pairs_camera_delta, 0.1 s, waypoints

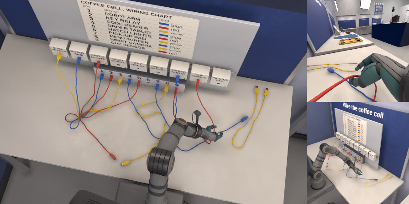R 292 129 1747, 57 -23 79, 67 69 -28, 15, tips 13 20 105, 13 59 106, 6 37 62. Base. Camera 1755, 0 -37 -93

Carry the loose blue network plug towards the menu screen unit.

position x=+77 y=-13 z=+5 rotation rx=+0.2 ry=+1.9 rz=+4.3 grip=-1 thumb thumb_x=+0 thumb_y=+0 thumb_z=+0 index index_x=-1 index_y=+0 index_z=-1 middle middle_x=+0 middle_y=-1 middle_z=+0 | base forward=+1 left=-1 turn_left=+0.0
